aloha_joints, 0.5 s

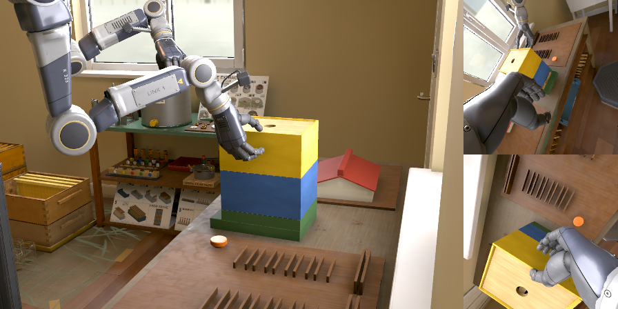R joints -28 12 18 93 -3 -73 146, 552 -100 265, 78 48 -41, -17 -46 -87, 40, tips 15 19 124, 21 74 126, 4 74 125, -13 75 121, -27 77 109. L joints 77 47 -63 92 82 -101 -70, 401 315 349, 0 -1 -100, -23 97 -1, 33, tips 15 -23 125, 21 -71 125, 4 -71 125, -12 -71 121, -27 -73 109. Torso joints 844. Base. Camera 159 -1316 605, 25 93 -28, 96 -26 -2
[1.339, 0.824, -1.095, 1.614, 1.433, -1.770, -1.221, 0.34, 0.015, -0.023, 0.125, 0.021, -0.071, 0.125, 0.004, -0.071, 0.125, -0.012, -0.071, 0.121, -0.027, -0.073, 0.109, -0.493, 0.218, 0.316, 1.630, -0.050, -1.275, 2.555, 0.42, 0.015, 0.019, 0.124, 0.021, 0.074, 0.126, 0.004, 0.074, 0.125, -0.013, 0.075, 0.121, -0.027, 0.077, 0.109, 0.844, 0.000, 0.000, 0.000]

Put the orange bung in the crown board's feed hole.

[1.340, 0.823, -1.095, 1.616, 1.433, -1.770, -1.220, 0.34, 0.015, -0.023, 0.125, 0.021, -0.071, 0.125, 0.004, -0.071, 0.125, -0.012, -0.071, 0.121, -0.027, -0.073, 0.109, -0.480, 0.191, 0.317, 1.673, -0.041, -1.297, 2.503, 0.42, 0.015, 0.019, 0.124, 0.021, 0.074, 0.126, 0.004, 0.074, 0.125, -0.012, 0.075, 0.121, -0.027, 0.077, 0.109, 0.844, 0.000, 0.000, 0.000]
